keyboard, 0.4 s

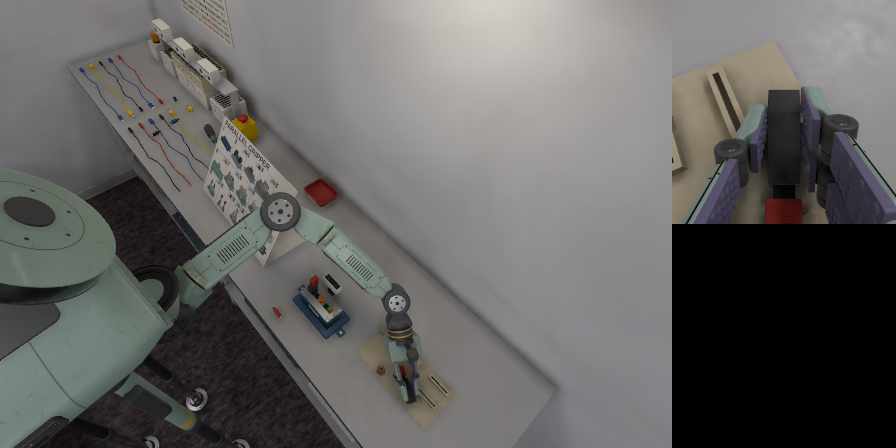R 223 1061 249, 19 67 -72, -97 0 -25, 22. Base. Camera 1094, 2 81 59, 100 -3 0

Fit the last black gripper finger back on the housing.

> x22
